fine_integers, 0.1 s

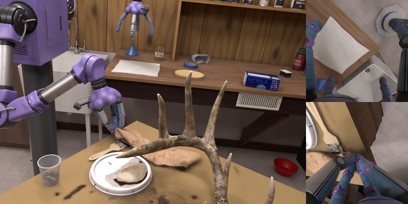R 503 -367 30, 39 -16 -91, 16 98 -10, 0, tips 0 -10 182, 7 0 183, -2 9 183, -14 4 181. L 444 406 298, 0 0 -100, 0 -100 0, 195, tips 0 110 179, 110 0 179, 0 -110 179, -110 0 179. Camera 698 -1289 583, -5 91 -41, 99 10 9
50263,-36695,2998,1844,27134,-1891,4,0,-1023,18180,723,26,18259,-187,940,18295,-1395,380,18085,44400,40553,29751,-31413,2,0,19540,0,10978,17881,10987,0,17877,-1,-10986,17877,-10987,0,17877

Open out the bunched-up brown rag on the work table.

50258,-36680,3106,1839,27139,-1893,0,0,-1023,17480,423,26,17459,13,640,17595,-995,-20,17385,44401,40565,29744,-31411,13,-2,19540,0,10979,17881,10987,0,17877,-1,-10987,17877,-10987,0,17877
